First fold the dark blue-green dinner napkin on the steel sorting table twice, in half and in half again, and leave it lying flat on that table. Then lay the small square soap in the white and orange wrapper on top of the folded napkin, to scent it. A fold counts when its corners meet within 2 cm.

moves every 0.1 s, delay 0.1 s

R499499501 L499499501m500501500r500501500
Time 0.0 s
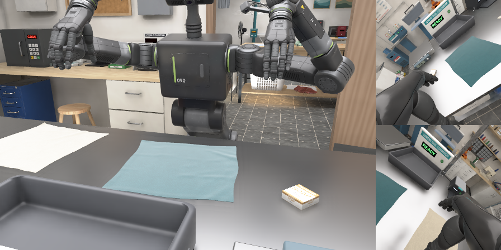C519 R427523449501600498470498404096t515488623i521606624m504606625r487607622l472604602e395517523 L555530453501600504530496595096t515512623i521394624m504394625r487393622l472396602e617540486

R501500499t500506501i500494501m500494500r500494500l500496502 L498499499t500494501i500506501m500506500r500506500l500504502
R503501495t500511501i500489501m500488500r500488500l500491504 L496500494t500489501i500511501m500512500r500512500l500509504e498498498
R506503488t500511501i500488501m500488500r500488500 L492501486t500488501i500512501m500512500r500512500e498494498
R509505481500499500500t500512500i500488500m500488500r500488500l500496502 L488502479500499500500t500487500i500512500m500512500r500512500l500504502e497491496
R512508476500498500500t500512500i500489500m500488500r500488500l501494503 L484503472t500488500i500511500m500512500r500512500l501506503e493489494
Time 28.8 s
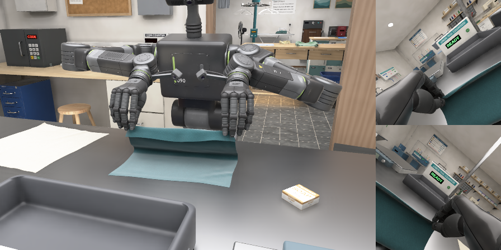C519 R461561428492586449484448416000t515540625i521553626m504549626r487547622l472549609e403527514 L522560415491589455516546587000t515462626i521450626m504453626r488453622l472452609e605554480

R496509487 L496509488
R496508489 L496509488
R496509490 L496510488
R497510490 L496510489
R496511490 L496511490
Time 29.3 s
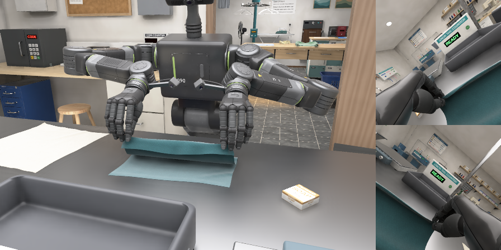C519 R459567421492586449484448416000t515540625i521553626m504549626r487547622l472549609e406531511 L520566408491589455516546587000t515462626i521450626m504453626r488453622l472452609e602557479

R497511491 L497511491
R497512492 L497512492
R497513493 L497512493
R497513495 L497511494e497503499
R498511497 L498510496e498502500
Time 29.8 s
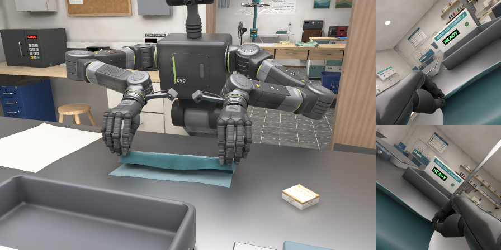C519 R458573416492586449485448416000t515540625i521553626m504549626r487547622l472549609e407535510 L519572403491589455516546587000t515462626i521450626m504453626r488453622l472452609e600560478

R498509498 L499508498e498503500
R498505499 L499506499e498503500
R499503500 L499504500
hold
R499500501
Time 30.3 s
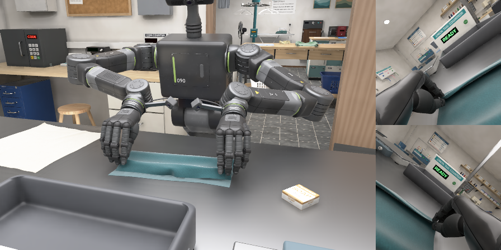C519 R457577414492586449485448416000t515540625i521553626m504549626r487547622l472549609e408537510 L519576401491589455516546587000t515462626i521450626m504453626r488453622l472452609e599561478

hold
R499499501
hold
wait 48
R499497501 L500497501
R499495501 L500495501
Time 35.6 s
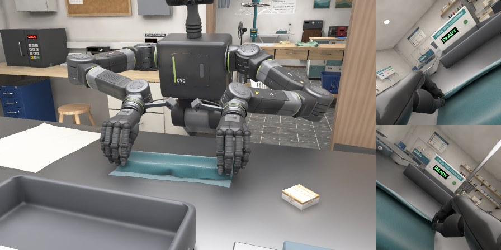C519 R457578414492586449484448416000t515540625i521553626m504549626r487547622l472549609e408537510 L519576401491589455516546587000t515462626i521450626m504453626r488453622l472452609e599561478

R500493502 L500493501
R500494502 L500493501
R499494501 L500494501
R499495501 L500495501
hold
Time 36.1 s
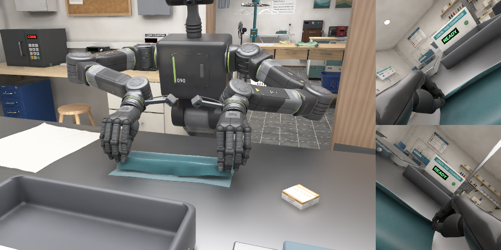C519 R457575414492585449484448416000t515540625i521553626m504549626r487547622l472549609e408536510 L519574401491589455516546587000t515462626i521450626m504453626r488453622l472452609e599560478

hold
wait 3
R499498499t501511496i500495498m500498498r500503500l499503501 L499498499t501487496i500503499m500500499r500496500l499496501
R499498497t500496499i500509500m499511500r499514501l497512502 L499497497t500502499i501489502m499486501r499484501l498488502
R498497496t500480500i500516500m499522501r499524502l499524501 L499496495t500518499i500478501m500476501r499476501l499477501
R498496496t500476500i499521500m500522500r500525501l501522500 L498495495t500523500i500475500m500476500r500476500l501477500
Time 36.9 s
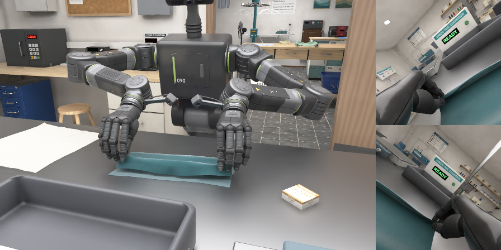C519 R457575413492586449484448416003t515539625i521557626m504555626r487556623l470557611e408536510 L519573400491589455516546587003t515462625i521445627m503444626r487443623l470443611e599560478

R499493496t500481499i500516499m500512498r501514499l502514499 L498493496t500518500m501487499
R499491497i500509499m500509498r501507498l502508499 L498491497t500508499i500491498m500492499r501492499l502492499
R499489498m500506500r500504498l501506499 L498489499l501495499
R499486499t500499500 L499485500m500497500
R499482501r500501500 L500481501l500498499
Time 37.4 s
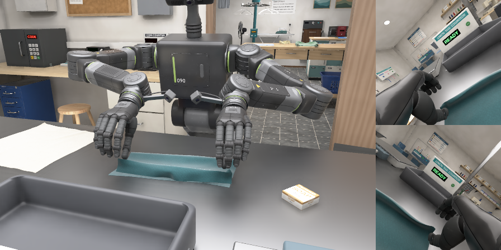C519 R457570411492586449485448416047t515516624i521577625m504577625r487578621l473580610e409533509 L518569397491589455516546587046t515484624i521423625m504423625r488422622l472421610e597558476

R500478503 L500478502
R500477504 L500477504
R499477504 L500477504
R499482504 L501481504e501490498
R500486504 L500485504
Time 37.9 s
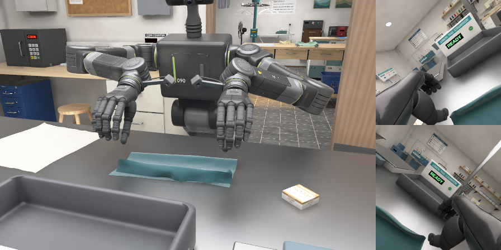C519 R457561412492585449484448416047t515516624i521577625m504577626r487578622l473580610e408529510 L518559398491589455516546587047t515484624i521423625m504423625r488422622l472420609e597555475

R500492503 L500491503
R500496502
hold
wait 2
R501500501502500500500t500503500i500498500m500497500r500497500l500499500 L499501501502500499500t500497500i500502500m500503500r500503500l500503500
R502502501506500499500t500509500i500492500m500494500r500491500l500493500 L498503501505500499500t500492500i500508500m500505500r500505500l500506500
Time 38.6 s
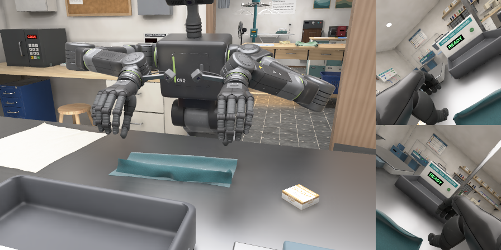C519 R457558413492586449484448416047t515516624i521577625m504577626r487578622l473580610e408526510 L519556399491589455516546587047t515484624i521423625m504423625r488422622l472420609e597552475

R502506500510500498500t500507500i500490500r500495500l500490500 L497507501509500498500t500490500i500510500m500505500r500505500
R502509500513500497500i500495500m500494500r500495500l500496500 L497510502513500497500t500496500i500504500m500505500r500505500l500505500
R504512501514500497500t500503500i500497500m500495500r500496500l500496500 L497511502515500497500t500497500i500503500m500505500r500505500l500505500
R504512501515500497500t500503500 L497511502515500497500t500499500i500501500m500501500r500504500
R502512500516500497500i500498500 L497512501515500497500t500494499i500504499m500501499
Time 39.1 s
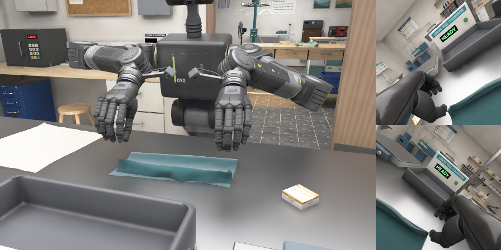C519 R459563413495595468483468407029t515524624i521568625m504568626r487569622l473571610e414525507 L518562399495597474517526595030t515476624i521431625m504431625r488430622l472429609e592550471

R501512499516500497500t500507499i500496499m500498499 L497512500515500497500t500501500i500499500m500501500
R500513499516500497500t500501500i500499500m500499500 L498513499515500497500t500498500i500501500m500502500
R500513499515500497500i500501500m500501500 L498513499515500497500t500501501i500499501
R500513500511500497500m500501500 L498513500511500498500t500498500i500501500
R500512501506500498500 L498512501507500498500t500501500
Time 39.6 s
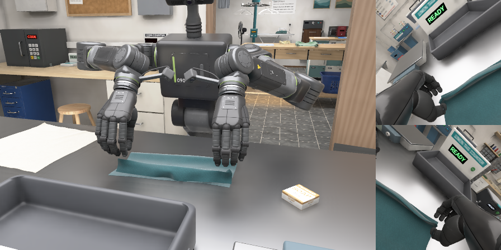C519 R460570413500600494482494402024t515528624i521566625m504567625r487568622l473570610e421526503 L517569399500600499518501598026t515473624i521433625m504432625r488432622l472430609e585549469

R500512501 L499513501e497501499
R500511501501500500500 L499511501t500501500
R500510501 L500509501i500499500
R500506501 L500505501
L500502501
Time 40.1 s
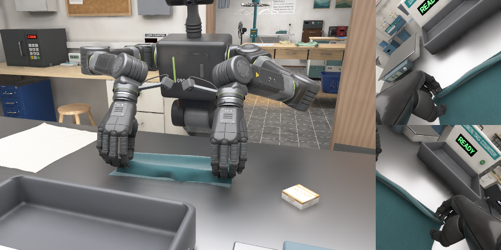C519 R460577412502600500482501402026t515527624i521567625m504567625r487568622l473570610e423529502 L516576399501600506518494598026t515474624i521433625m504433625r488432622l472430609e584550468

hold
hold
L499498501
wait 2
R500500502 L500499501
L500500501
R499501502
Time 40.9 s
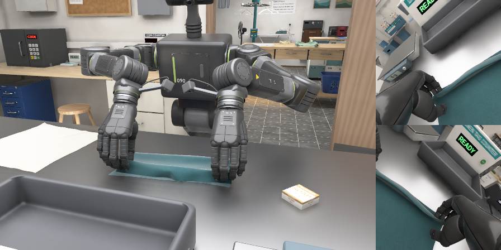C519 R460578413502600500482500402026t515527624i521567625m504567625r487568622l473570610e423530502 L516577399501600506518494598027t515474624i521432625m504433625r488432622l472430609e584550468

L499500502
R499500501 L499500502
R500500501 L499500501
R500501501 L500500501
hold
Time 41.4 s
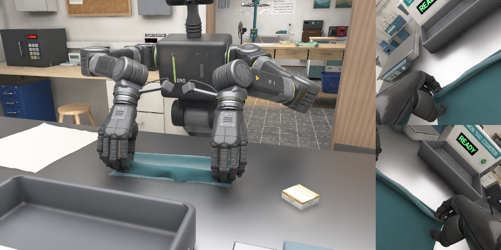C519 R460579412502600500482500402026t515527624i521567625m504567625r487568622l473570610e423530502 L516578399501600506518494598027t515474624i521432625m504433625r488432622l472430609e584551469

hold
L499499501
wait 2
Rt500497500i500503500m500503500r500503500l500503500 Lt500503500i500497500m500497500r500497500l500497500
R499499502t500491500i500509500m500509500r500509500l500509500 Lt500509500i500491500m500491500r500491500l500491500
R499500502t500488500i500512500m500512500r500511500l500511500 L500500502t500510500i500491500m500490500r500491500l500491500
Rr500509500l500509499 Ll500494500
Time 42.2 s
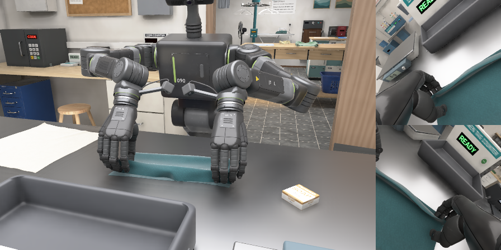C519 R460579413502600500482500402038t515521624i521573625m504573625r487574622l472576610e423530502 L516578399501600506518494598038t515480624i521426625m504426625r488426622l472424609e584551469

R500501501 L500500501t500503500
L499500501
hold
R499500502 L499500501
R499501502 L500501501
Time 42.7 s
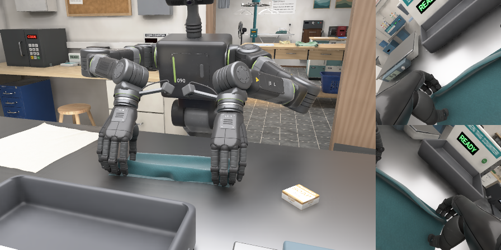C519 R460580413502600500482500402051t515514624i521580625m504580625r487580622l472583609e423531502 L516579399501600506518494598047t515484624i521423625m504422625r488422622l472420609e584551469

hold
R500501501
Lm500500501
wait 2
R499499501i500500501m501500501 L500499501
R499497501 L500497501
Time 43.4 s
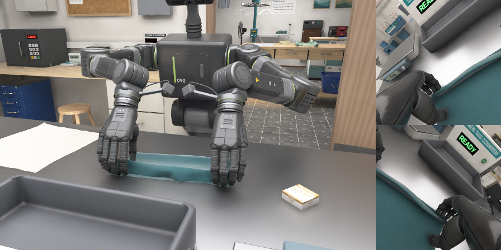C519 R460580413501600500482500402051t515514624i521579625m504580625r487580622l472583609e423531502 L516579399501600505518495598047t515484624i521423625m504423625r488422622l472420609e584551469

R500496501
R500497502 L499497502
Rm499500500 Lm500499500
Ri500500499
L500498501
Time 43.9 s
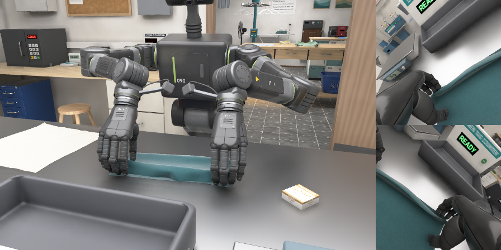C519 R460579413502600500482500402051t515514624i521580626m504580626r487580622l472583609e423530502 L516578399501600506518494598047t515484624i521423625m504422626r488422622l472420609e584551469

Rt500506500i500494500m500494500r500494500l500493500 Lt500494500i500505500m500507499r500505500l500505500
Rt500511500i500488500m500488499r500489500l500487500 Lt500489500i500510500m500511499
Rt500502500i500499500m500499499r500494500l500494500 Lt500495500i500501500m500501500r500505500l501505500
Rt500506499i500498499m500499499r500494500l500495500 Lt501500500i500500501m500501500
Rt500502500i500496500m500496500l500497500 Lt500497500i500503500m500503500r500505500l500505500
Rt500503500i500496500m500496500r500497500 Lt500497500i500503500m500502500r500506500l500506500
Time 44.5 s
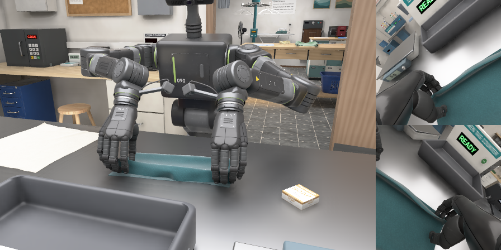C519 R460579413502600500482500402038t515521624i521574625m504574625r487571622l472573609e423530502 L517578399501600506518494598035t515477624i521427625m504427625r488428622l473426609e584551469

Rt500503500i500496500m500496500 Lt500499500i500503500m500501500r500502500l500501500
Rt500502500i500499500m500501500r500496500l500497500 Lt500499500r500503500l500503500
Rt500506499i500497499m500499500l500497500 Lt500495499i500504499m500502500r500504500l500504500
Rt500499500i500501500m500501500r500500499l500500501 Lt500499500i500502500m500500501r500501500l500502500
Rt500502500i500499500m500499500r500498500l500498500 Lt500496499i500504499m500501500r500503500l500503500
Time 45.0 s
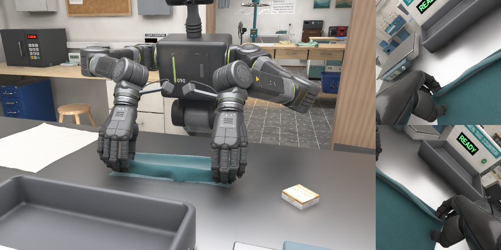C519 R460579413502600500482500402028t515526624i521568625m504570625r487565622l472568609e423530502 L517578399501600506518494598028t515474624i521432625m504431625r488434622l472432609e584551469

Rt500499501i500500501r500503500l500502500 Lt500501500i500499500m500502500r500497500l500497500
Rt500502500r500499500l500498500
Rt500507499i500497500m500498500r500498500l500498500 Lm500501500
Rt500499500i500500499r500501500l500502500
Ri500501500r500503500
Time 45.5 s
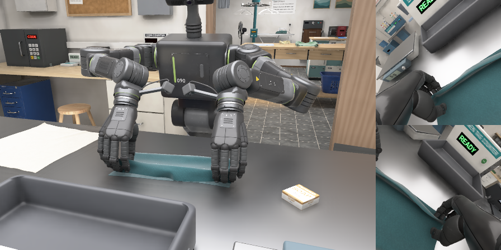C519 R460579413502600500482500402022t515530624i521566625m504567625r487565622l472567609e423530502 L517578399501600506518494598026t515473624i521433625m504433625r488432622l472430609e584551469

R499500501 L499499501
R499501501t500499500 L499501501
R500502501
R500502502 L500501502
hold
